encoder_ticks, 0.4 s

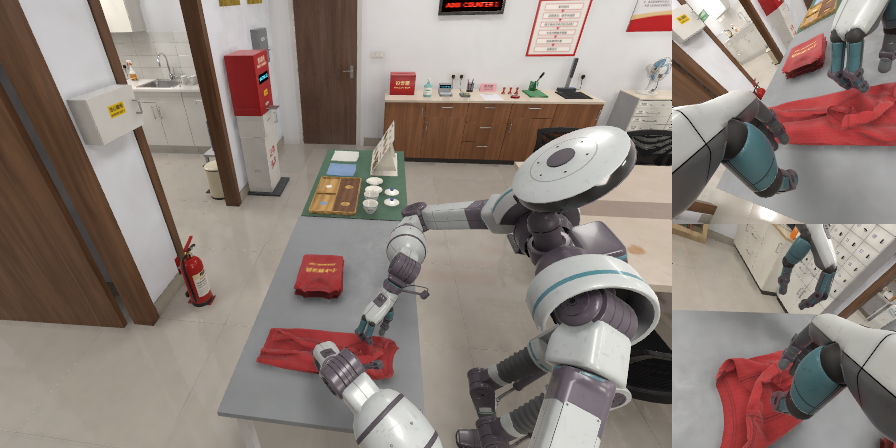R joints 80 41 -73 132 -142 72 -136, 540 34 117, 4 3 -100, 74 67 5, 36, tips 21 30 153, 30 87 154, 6 87 154. L joints 60 54 -33 113 77 -65 -18, 667 214 144, 6 -8 -100, -55 83 -10, 43, tips 21 -26 153, 30 -89 154, 5 -90 155. Torso joints 452. Base. Camera 544 809 1075, 13 -82 -55, -99 -14 -2
2958,2510,1221,3552,428,2872,498,36,21,30,153,30,87,154,6,87,154,2729,2665,1669,3333,2928,1305,1843,43,21,-26,153,30,-89,154,5,-90,155,452,0,0,2048

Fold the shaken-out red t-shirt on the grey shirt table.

2944,2539,1226,3576,417,2857,506,39,21,28,153,30,88,154,6,88,154,2682,2690,1679,3416,2850,1335,1965,45,21,-25,153,30,-90,154,5,-91,155,452,0,0,2048
